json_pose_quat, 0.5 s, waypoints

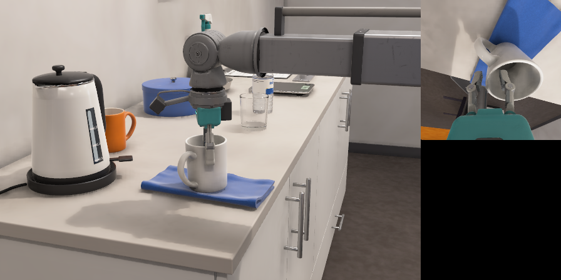R 563 -562 83, 0 0 -100, -35 -94 0, 30. Camera 962 282 396, -41 -86 -29, -90 43 -1
{"arm": {"position": [0.563, -0.562, 0.083], "rotation": [0.001, -0.984, 0.179, 0.002], "gripper": 0.030}}

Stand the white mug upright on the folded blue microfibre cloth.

{"arm": {"position": [0.563, -0.562, 0.125]}}
